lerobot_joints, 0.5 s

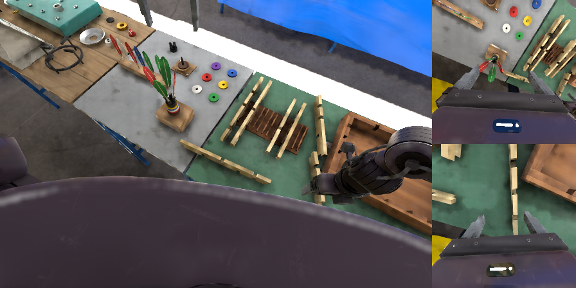R joints 58 83 -82 138 -76 -20 137, 270 -285 87, 0 0 -100, 8 -100 0, 87. L joints 131 22 -127 75 -84 40 132, 564 196 365, 0 0 -100, 0 -100 0, 110. Torso joints 812. Base. Camera 115 9 655, 42 7 -91, 17 -99 0
{"right_j1.pos": 57.6, "right_j2.pos": 83.3, "right_j3.pos": -81.8, "right_j4.pos": 137.6, "right_j5.pos": -75.8, "right_j6.pos": -20.0, "right_j7.pos": 136.9, "right_grip.pos": 79, "left_j1.pos": 130.8, "left_j2.pos": 22.4, "left_j3.pos": -126.7, "left_j4.pos": 74.5, "left_j5.pos": -83.7, "left_j6.pos": 40.4, "left_j7.pos": 132.1, "left_grip.pos": 100, "t1.pos": 811.8, "forward.pos": 0.0, "left.pos": 0.0, "turn_left.pos": 0.0}

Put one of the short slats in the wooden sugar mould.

{"right_j1.pos": 54.8, "right_j2.pos": 83.9, "right_j3.pos": -83.2, "right_j4.pos": 130.8, "right_j5.pos": -69.7, "right_j6.pos": -20.8, "right_j7.pos": 128.1, "right_grip.pos": 32, "left_j1.pos": 130.8, "left_j2.pos": 22.4, "left_j3.pos": -126.6, "left_j4.pos": 74.5, "left_j5.pos": -83.7, "left_j6.pos": 40.4, "left_j7.pos": 132.1, "left_grip.pos": 100, "t1.pos": 811.8, "forward.pos": 0.0, "left.pos": -0.2, "turn_left.pos": 0.0}
